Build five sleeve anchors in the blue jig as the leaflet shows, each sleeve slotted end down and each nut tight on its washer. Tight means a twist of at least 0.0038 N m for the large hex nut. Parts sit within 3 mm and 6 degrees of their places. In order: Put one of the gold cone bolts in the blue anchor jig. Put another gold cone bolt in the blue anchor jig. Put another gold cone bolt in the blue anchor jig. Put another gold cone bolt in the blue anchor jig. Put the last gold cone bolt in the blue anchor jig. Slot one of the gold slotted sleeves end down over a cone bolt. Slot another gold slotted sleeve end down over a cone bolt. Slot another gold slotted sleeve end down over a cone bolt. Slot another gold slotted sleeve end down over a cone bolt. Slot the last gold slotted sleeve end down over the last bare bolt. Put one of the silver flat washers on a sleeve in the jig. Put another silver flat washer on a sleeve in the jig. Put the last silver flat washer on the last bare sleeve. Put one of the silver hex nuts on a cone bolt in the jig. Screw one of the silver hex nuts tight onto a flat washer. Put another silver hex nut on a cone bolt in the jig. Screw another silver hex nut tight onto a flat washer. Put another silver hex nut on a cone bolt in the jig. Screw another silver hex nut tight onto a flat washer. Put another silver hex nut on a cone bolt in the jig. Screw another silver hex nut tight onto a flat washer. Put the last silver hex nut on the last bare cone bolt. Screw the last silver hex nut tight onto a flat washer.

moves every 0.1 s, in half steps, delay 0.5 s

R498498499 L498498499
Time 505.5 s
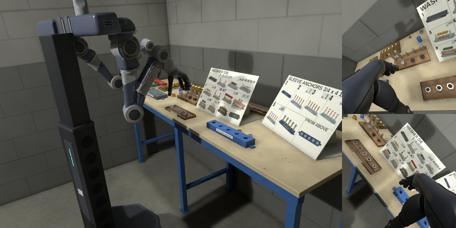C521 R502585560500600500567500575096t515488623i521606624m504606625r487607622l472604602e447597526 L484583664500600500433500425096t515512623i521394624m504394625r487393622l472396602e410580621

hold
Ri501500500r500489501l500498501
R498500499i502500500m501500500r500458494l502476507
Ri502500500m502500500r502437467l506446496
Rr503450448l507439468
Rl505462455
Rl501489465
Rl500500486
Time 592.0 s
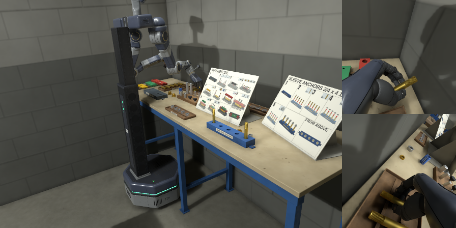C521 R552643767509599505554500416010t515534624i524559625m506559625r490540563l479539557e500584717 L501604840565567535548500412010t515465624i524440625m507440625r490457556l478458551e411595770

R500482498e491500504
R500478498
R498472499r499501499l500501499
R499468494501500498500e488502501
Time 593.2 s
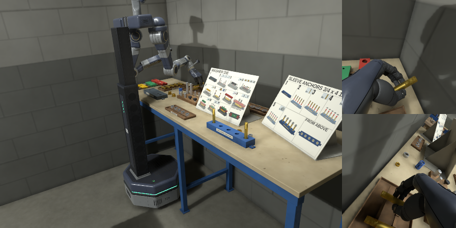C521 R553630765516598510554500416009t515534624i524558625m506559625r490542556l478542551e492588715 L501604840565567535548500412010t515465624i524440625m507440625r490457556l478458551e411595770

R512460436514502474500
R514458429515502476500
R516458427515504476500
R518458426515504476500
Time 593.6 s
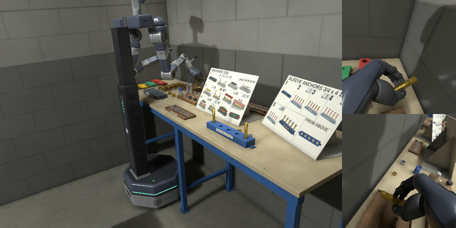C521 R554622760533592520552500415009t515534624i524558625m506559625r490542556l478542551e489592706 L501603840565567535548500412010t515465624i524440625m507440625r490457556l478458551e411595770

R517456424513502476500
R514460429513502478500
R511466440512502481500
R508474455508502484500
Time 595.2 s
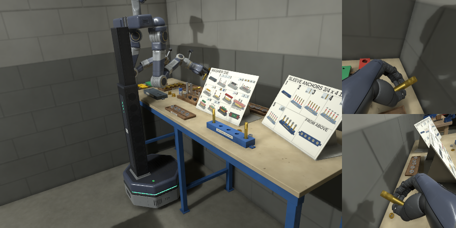C521 R564600725569562537548499412009t515534624i523558625m506559625r490543556l478542551e472596670 L501603840565567535548500412010t515466624i523441625m507441625r490457556l478458551e411595770

B481491500
B471486500
R491496490502500500500 B463481500
B456477500
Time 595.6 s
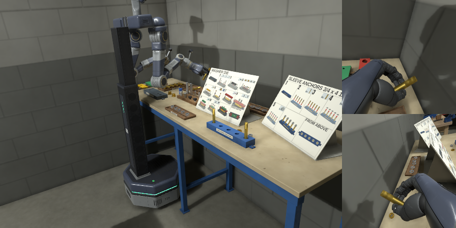C521 R563600725569562537548499412009t515534624i523558625m506559625r490543556l478542551e472596670 L501604840565567535548500412010t515465624i523440625m507441625r490457556l478458551e411595770

B450475500
B445473501
B443472501
B442471500
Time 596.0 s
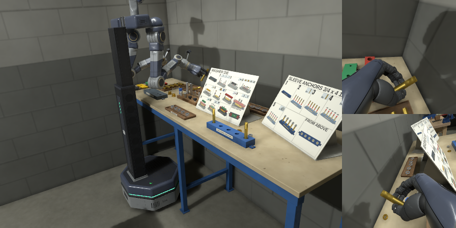C521 R557600716569562537548499412009t515534624i523558625m506559625r490543556l478542551e467596663 L495604832565567535548500412010t515465624i523440625m507441625r490457556l478458551e406595763

B443471500
B445472500
B450475500
B455478500
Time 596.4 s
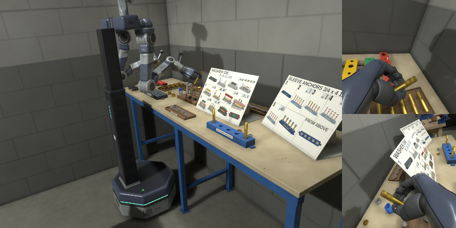C521 R543600695569562538548500412009t515534624i523558625m506559625r490543556l478542551e453596643 L480604810565567535548500412010t515465624i523440625m507441625r490457556l478458551e392595743

B462481500
B470485500
B480490500
B490495500
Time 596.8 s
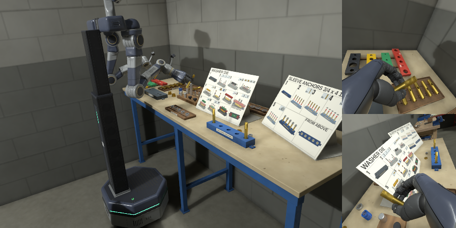C521 R526600671569562538548500412009t515534624i523558625m506559625r490543556l478542551e437596620 L463603787565567536548500412010t515465624i523440625m507441625r490457556l478458551e376595720

L503502505498500500500 B497497500
B500495500
Lt501486496 B500489501
B499482501
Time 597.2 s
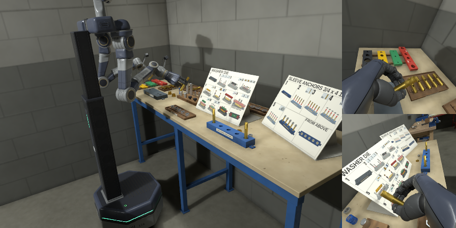C521 R516600657569562538548500412009t515534624i523558625m506559625r490543556l478542551e426596604 L453603772565567536548500412010t515465624i523440625m507441625r490457556l478458551e365595704

B499476500
B499470500
B498465500
B498461500
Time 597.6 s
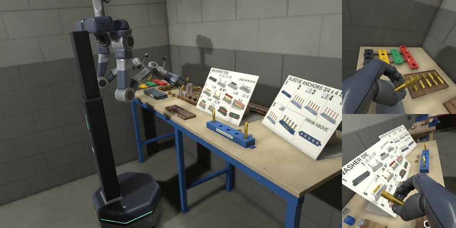C521 R516600656569562538548500412009t515534624i523558625m506559625r490543556l478542551e425596601 L453604771565567535548499412010t515465624i523440625m507441625r490457556l478458551e364595701

B498456500
B498451500
B498447500
B498444500
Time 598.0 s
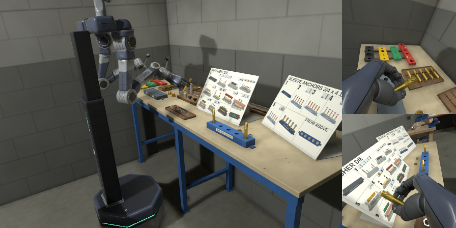C521 R522600643569562538548500412009t515534624i523558625m506559625r490543556l478542551e431596588 L459603758565567535548499412010t515465624i523440625m507441625r490457556l478458551e370595688

B498440501
B497437501
B497435500
B497434500
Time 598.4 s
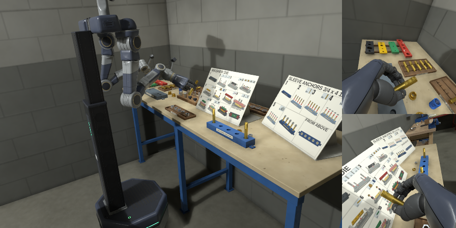C521 R530600627569562538548500412009t515534624i523558625m506559625r490543556l478542551e438596574 L467604742565567535548499412010t515465624i523440625m507441625r490457556l478458551e377595674

B497432500
B497431500
B497431501
B497431501
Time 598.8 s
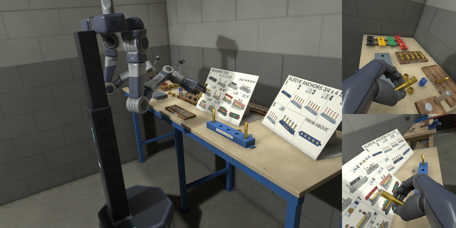C521 R543600602569562538548500412009t515534624i523558625m506559625r490543556l478542551e450596551 L479604717565567535548499412010t515465624i523440625m507441625r490457556l478458551e388595650

Rt501514495 B497432500
B498434500
B498436500
B497438500
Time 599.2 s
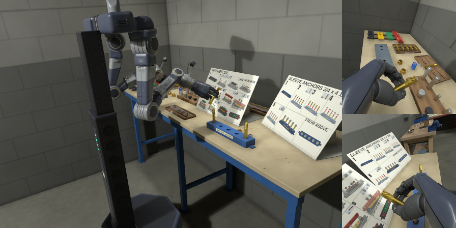C521 R558600571569562538548500413009t515534624i523558625m506559625r490543556l478542551e467596517 L494603686565567535548499412010t515465624i523440625m507441625r490457556l478458551e405595616

B497441501
B498444501
B498447500
B498452500
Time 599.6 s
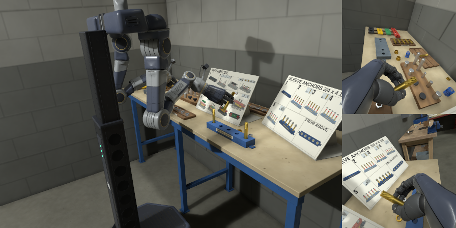C521 R571600545569562538549500413009t514534624i523558625m506559625r490543556l478542551e480596490 L508603659565567536548500412010t515465624i523440625m507441625r490457556l478458551e419595590

B498457500
B498461500
B499466500
B499472500
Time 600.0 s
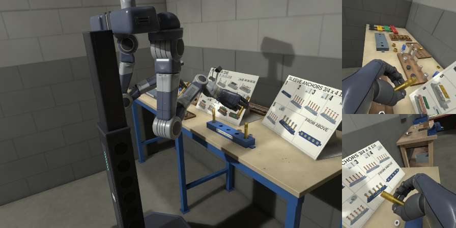C521 R582600522569562538549500413009t514534624i523558625m506559625r490543556l478542551e492596467 L519603637565567536548500413010t515465624i523440625m507441625r490457556l478458551e430595567

B499478500
B499483500
B499489500
hold
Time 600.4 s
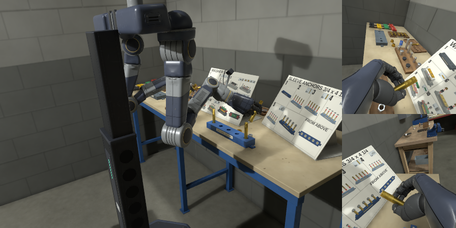C521 R591600506569562538549500413009t514534624i523558625m506559625r490543556l478542551e499596451 L527603621565567536549500413010t515465624i523440625m507441625r490457556l478458551e438595551

hold
hold
hold
hold
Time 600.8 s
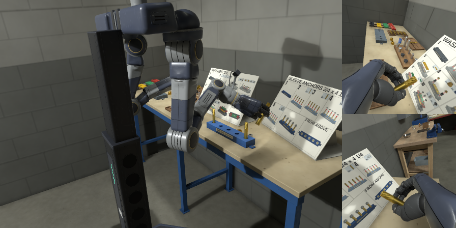C521 R594600499568562538549500413009t514534624i523558625m506559625r490543556l478542551e503596445 L530603614565567536548500413010t515465624i523440625m507441625r490457556l478458551e441595545

hold
R492498500503500497500
R483498508504500493500
R475500516507498488500
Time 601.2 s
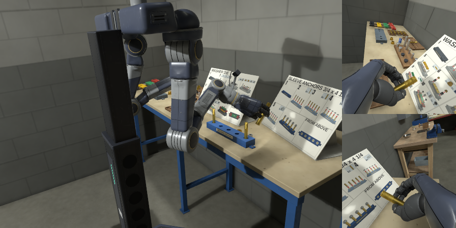C521 R594600500569562538549500413009t514534624i523558625m506559625r490543556l478542551e503596444 L530603614565567536549499413010t515465624i523440625m507441625r490457556l478458551e441595544

R466502522510498483500t503514496i499492497m500494497
R457504528514498480500
R452504532517498477500
R448504533518496473500
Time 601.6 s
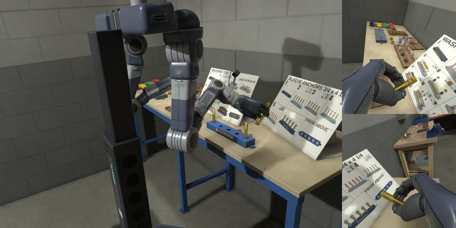C521 R593600500570560539549500413009t514534624i523558625m506559625r490543556l478542551e503596444 L530603614565567536548499413010t515465624i523440625m507441625r490457556l478458551e441595544

R449504535518496473500
R450506534519498475500
R455506535519498475500
R465514535517496477500
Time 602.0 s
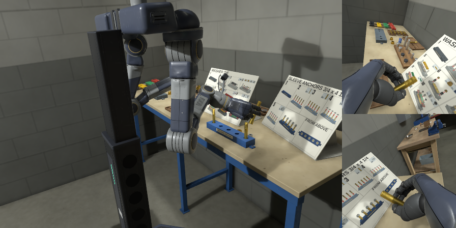C521 R584600507577544546550502414009t515533624i524558625m506558625r490543556l478542551e502595438 L530603614565567536548499413010t515465624i523440625m507441625r490457556l478458551e441595544

R475522535514496480500
R487528534512498483500
R496534534511498485500
R501538531509498488500
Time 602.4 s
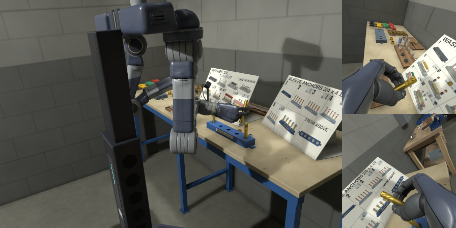C521 R575601514582524551552503415009t515533624i524558625m506558625r490543556l478542551e504595437 L530603614565567536548499413010t515465624i523440625m507441625r490457556l478458551e441595544

R502540528508498490500
R504538524506500492500
R505534519505500495500
R503532514503498497500
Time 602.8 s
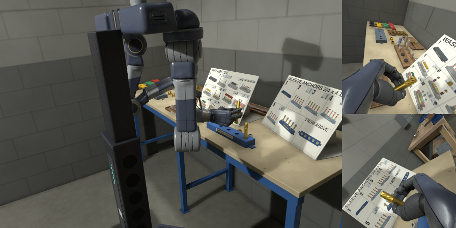C521 R571606523584505555554503416009t515533624i524558625m506558625r490543556l478542551e507596442 L530603614565567536548499413010t515465624i523440625m507441625r490457556l478458551e441595544

R501528506501498498500 Lt502485495i500505499m499505498
R502524501
R502518500
R500512498
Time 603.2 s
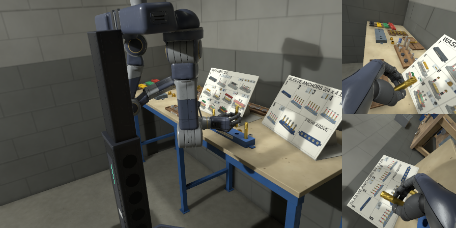C521 R572615530583495555555504417009t515533624i524558625m506558625r490543556l478542551e510597453 L530603614565567536548499413010t515465624i523440625m507441625r490457556l478458551e441595544

R500508498 Lt501487495i499507497m500507497
R500504498
hold
hold
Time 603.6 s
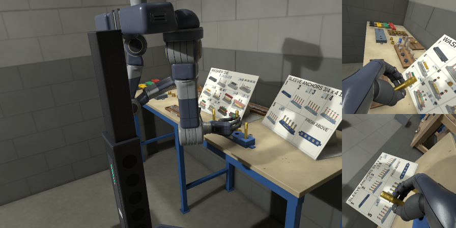C521 R573620531583493556556504417009t515533624i524558625m506558625r490543556l478542551e511597456 L530603614565567536548499413010t515465624i524440626m506440625r490457556l478458551e441595544

hold
hold
hold
R498500500
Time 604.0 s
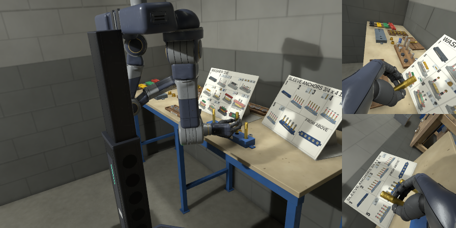C521 R573622531583494556556504417009t515533624i524558625m506558625r490543556l478542551e511597457 L530603614565567536548499413009t515465624i524440625m506440625r490457556l478458551e441595544

R498502500502502500500
R500502500
R500502500
R500502500 Lt503486496i498506499
R498502500t504515495m500495498
R498502499502498500500
hold
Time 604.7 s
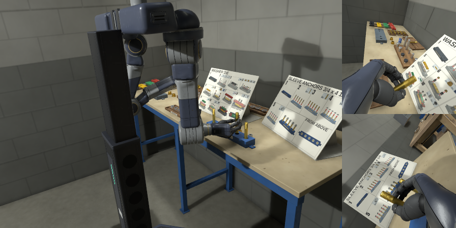C521 R573623531583494555555504417009t515533624i524558625m506558625r490543556l478542551e511597458 L530603614565567536548499413009t515465624i524440625m506440625r490457556l478458551e441595544

R499502496
R500504498
R500506498
R498506499
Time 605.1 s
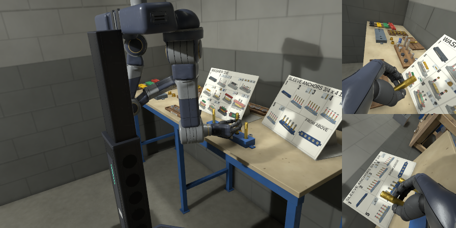C521 R573623532583493555555504417009t515533624i524558625m506558625r490543556l478542551e511597459 L530603614565567536548499413010t515465624i523440626m506440625r490457556l478458551e441595544

R498506499
R498506499
R498508499
R498506499 Lt501487495i499507497
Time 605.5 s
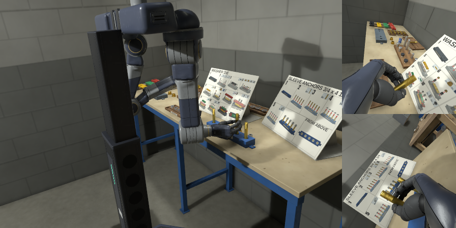C521 R573624531583493556556505417009t515534624i524558625m506558625r490543556l478542551e511597459 L530603614565567536548499413009t516464624i523440626m506440625r490457556l478458551e441595544

R500504500
R500502498
R500502498
hold
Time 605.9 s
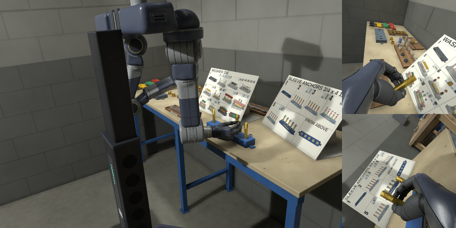C521 R573626531583493556556505417009t515534624i524558625m506559625r490543556l478542551e512597460 L530603614565567536548499413009t516464624i523440626m506440625r490457556l478458551e441595544

hold
hold
hold
hold
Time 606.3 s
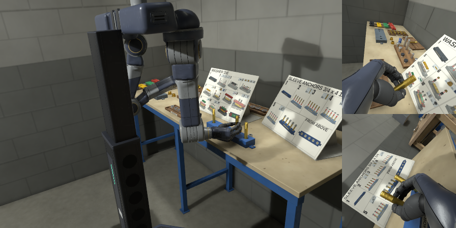C521 R573627532583493556556505417009t515534624i524558625m506559625r490543556l478542551e512597460 L530603614565567536548499413009t515465624i523440625m506440625r490457556l478458551e441595544

Rt501508498i499496499m500497499
Rt499500500i500499500m500499500
Rt500498500i500501500m500501500
Rt501498500i500503500m500503500
R498496499t501497500i500504500m500504500
Ri500505500m500505500r500498504l500500502
Ri500504500l501498505
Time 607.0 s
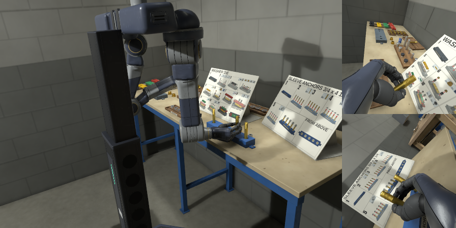C521 R573628532583493556556505417011t515533624i524558625m507559625r490543556l478542551e512597461 L530603614565567536548499413009t515465624i523440625m506440625r490457556l478458551e441595544

Rr500499503l500498503
R500500498r500498503l501498505
Rr500498503
Rt500495500i500504500m500505500r500498503l501499504
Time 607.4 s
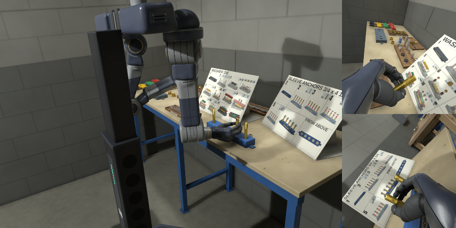C521 R573627532583493556556505417017t515530624i524561625m507562625r490543556l478542551e512597461 L530603614565567536548499413009t515465624i523440625m506440625r490457556l478458551e441595544

R497498497r500500502l500500502
R494496493t500495500i500505500m500505500r500500502
R489496490l500500501
R482494486i500502500r500501501
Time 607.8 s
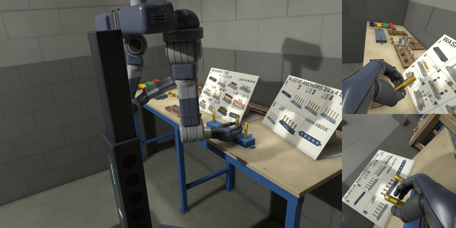C521 R573627532583493556556505417021t515529624i524565625m507565625r490540561l479540556e512597461 L530603614565567536548499413009t515465624i523440625m506440625r490457556l478458551e441595544

R476492483r500501501
R470490478
R471486474498502500500 Lt500487496
R477478471495502505500
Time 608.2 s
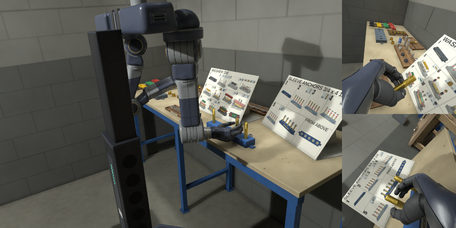C521 R572627531583493556556505417031t515524624i524570625m507570625r490539565l479539559e512597459 L530603614565567536548499413009t515465624i523440625m506440625r490457556l478458551e441595544

R484466467492500510500
R493456461491500512500 L499498494
R500448457488500517500 L501498487501500498500
R509446453486500520500 L505496476504500493500
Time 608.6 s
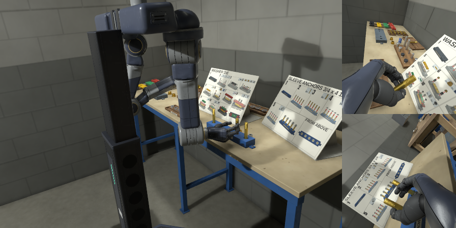C521 R566625526583494555556504417032t515523624i524571625m507571625r490540565l479539560e510597454 L530603614565567536548499413009t515465624i523440625m506440625r490457556l478458551e441595544

R521450450484502520500 L507496461507500486500
R533460449483502523500t500501500i500499500m500499500 L512498444510502481500
R545468448481500525500e484484459 L516498428513502476500
R553474446481502525500t500503500 L518498418516500472500
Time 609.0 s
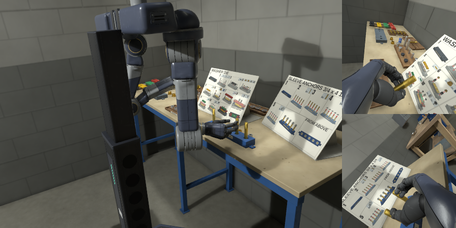C521 R564618520583505555555504417032t515523624i524571625m507571625r490540566l479539560e508597444 L530603614565567536548499413009t514465624i523440625m506440625r490457556l478458551e441595544

R555476446481502525500t501508498i500497499m500497499r500500499l500500499 L519498415516500472500
R558478448479500525500t500502500i500499500m500499500r500500501l500500499 L519500415516502472500
R560478449479500525500t500505499i500497500m500497500r500500499 L521498415516502470500
R557480452481502525500t500498500i500501500m500500501r500500501l500500501 L522498417516502470500
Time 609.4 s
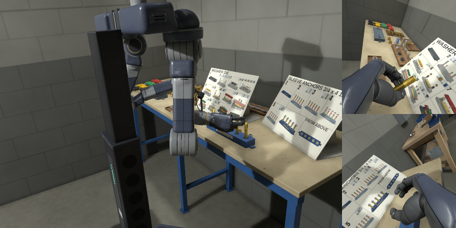C521 R570609508581527553554503416032t515523624i524570625m507570625r490540566l479539560e503593431 L533603604573556539548499412009t514465624i523440625m506440625r490457556l478458551e435594545

R548482458484500520500t500504499i500498499m500497499r500500499l500500499 L523502423514502472500t503487496
R538486469487500515500t500499500i500499500m500499500r500500501l500500501 L525508432513502474500
R526490478490500511500t500505499i500497500m500497499r500501499l500500499 L528516444511502479500
R511494487496500507500t501509498i499495499m500496499r500500497l501500497 L531524456510502481500
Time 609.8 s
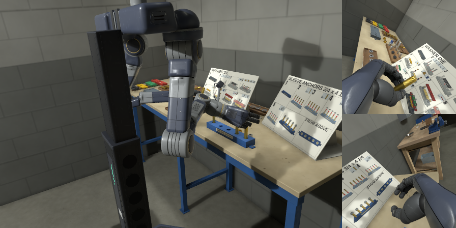C521 R582605497573550547553501415025t515528624i524568625m507568625r490540566l479539559e499591427 L537602585583534544547500412009t514465624i523440625m506440625r490457556l478458551e432593549

R503496495t500497501i500500501m500501500r500500501l501500500 L533530468508500484500
Ri500502501 L535536473507500486500
Rt499492502m500503501r500500502l500500502 L533536476507502486500
L530534479506502488500
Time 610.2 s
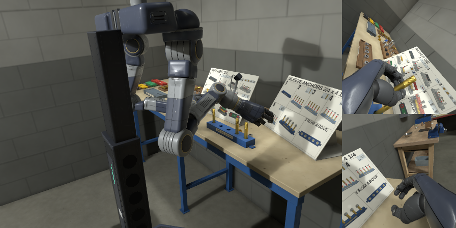C521 R592602488565565540553500415021t515530623i524567625m507566625r490540565l478539559e497593433 L543602569588511545546499411009t515465624i523440625m506440625r490457556l478458551e440595551

L525534484504500491500
L518532490504500493500
L511530493
L506528499
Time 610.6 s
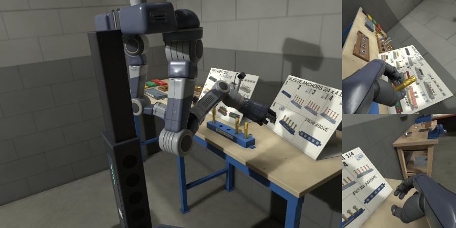C521 R594601487563567540553500415022t515529624i524566625m507566625r490540566l479539559e497594435 L551609562589497545545500411009t515465624i523440625m506441625r490457556l478458551e453597549

L502524501
L500518502
L500512500
L498506500
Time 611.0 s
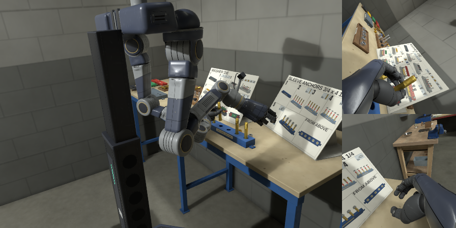C521 R594601487563567540553500415025t515527624i524567626m507567625r490540566l479539559e497594435 L557616558589489545545500411009t515465624i523440625m506441625r490457556l478458551e464597547

hold
hold
hold
hold
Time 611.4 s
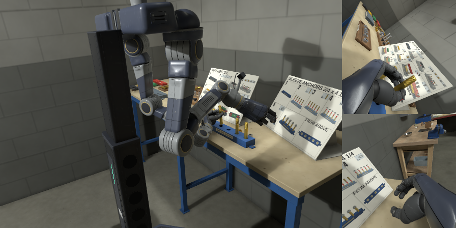C521 R593601487563567540553500415025t515527624i524567626m507567625r490540566l479539559e497594435 L558622558589489545545500411009t515465624i523440625m506441625r490457556l478458551e467597546

hold
hold
L496498501
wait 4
L500500500500500502500
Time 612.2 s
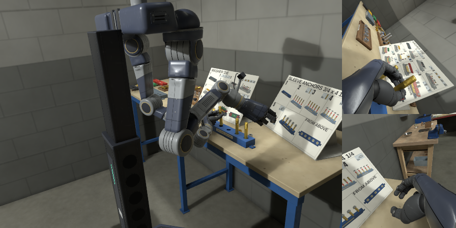C521 R593601487563567540553500415025t515527624i524567626m507567625r490540566l479539559e497594435 L557622559589489545545500411009t515465624i523440625m506441625r490457556l478458551e467597546

L500500500499500504500
L500500500497500505500
L500500502497500507500
L500500502499500506500
L500498500499500504500
L500498500499500504500
L498502500
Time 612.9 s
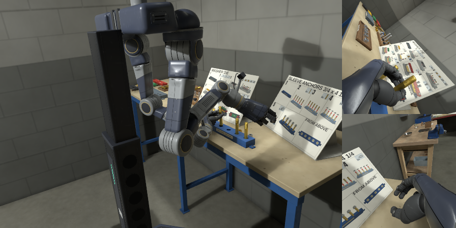C521 R593601487563567540553500415025t515527624i524567626m507567625r490540566l479539559e497594435 L558622559589492545545501411009t515465624i523440625m506441625r490457556l478458551e467597546

L498504500
L498504499
L498504499
L498506499
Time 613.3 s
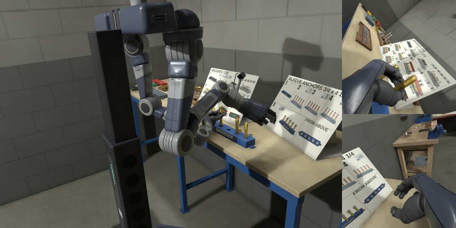C521 R593601487563567540553500415025t515527624i524567626m507567625r490540566l479539559e497594435 L558623559589496545545502411009t515465624i523440625m506441625r490457556l478458551e467597546

L498508500
L498508500
L498506500
L498506500
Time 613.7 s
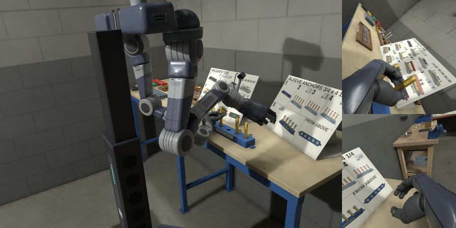C521 R593601487563567540553500415025t515527624i524567626m507567625r490540566l479539559e497594435 L558624559589497545545502411009t515465624i523440625m506441625r490457556l478458551e467597546

L498504500
L498502499
hold
L498500500
